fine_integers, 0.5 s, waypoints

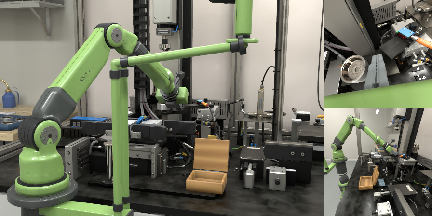R 620 -197 189, 83 -4 -55, -5 -100 0, 0. Camera -766 -545 432, 94 29 -17, 29 -96 0
62014,-19696,18921,27429,-603,14753,0

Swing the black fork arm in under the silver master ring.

63239,-18908,18321,27555,-572,14646,45
